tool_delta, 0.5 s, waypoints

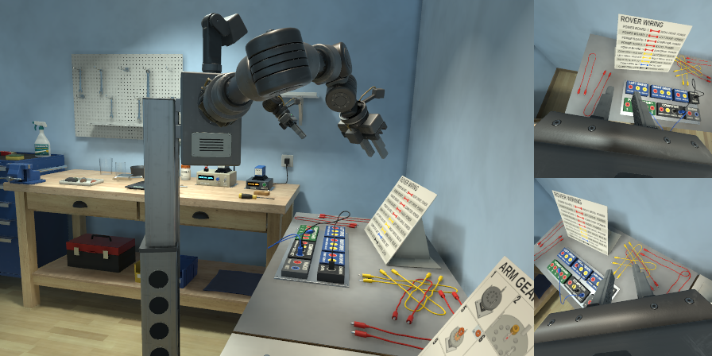R 295 88 998, 58 71 41, 58 0 -82, 32. L 165 86 1716, 68 71 -18, -25 0 -97, 32. Base. Camera 513, 1 16 99, 100 -3 0

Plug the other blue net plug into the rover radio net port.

R500499499500500500500 L499500499 B533505675
